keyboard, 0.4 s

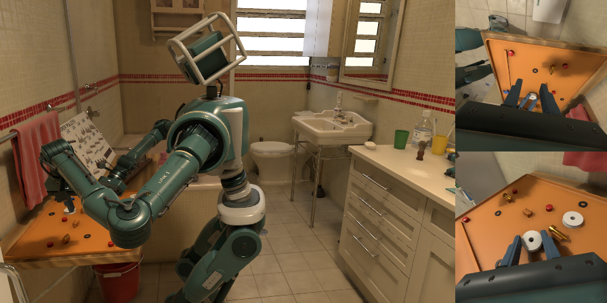R -482 559 1059, -37 57 -73, -89 0 45, 39. L -431 444 838, -1 93 36, -100 0 -4, 36. Base. Camera 590, 0 30 95, 100 -2 0

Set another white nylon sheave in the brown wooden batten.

R> d8 r38 w63 i8 q2 l3 x5
